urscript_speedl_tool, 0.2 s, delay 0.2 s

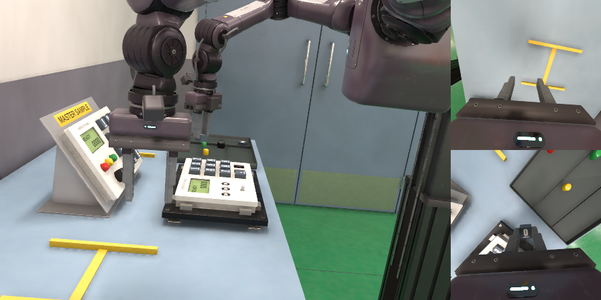R -47 268 1100, 0 100 0, 64 0 77, 25. L -93 228 534, 0 100 0, -100 0 -9, 46. Base. Camera 378, 3 27 96, 100 -9 0

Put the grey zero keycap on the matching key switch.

speedl(in_tool([-0.207, -0.098, -0.002, -0.01, -0.02, -0.83]), a=5) # right
rq_move(255) # right
speedl(in_tool([0.000, 0.000, 0.000, 0.00, 0.00, 0.00]), a=5) # left
rq_move(148) # left
set_base([0.000, 0.000, 0.00])
